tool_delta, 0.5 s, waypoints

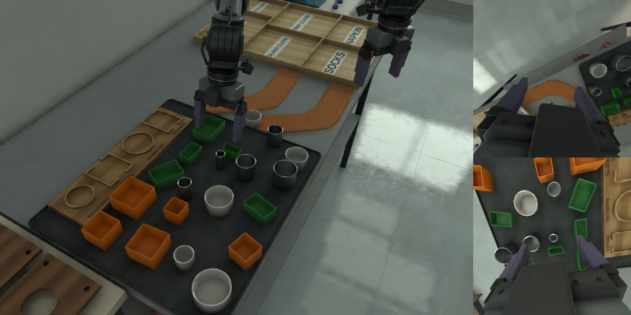R -42 596 695, -9 98 -17, -87 0 49, 94. L 344 513 798, 0 100 0, -92 0 -39, 94. Base. Camera 744, 0 71 71, 100 0 0

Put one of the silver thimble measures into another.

R493501527499501500460 L500500500 B500500500
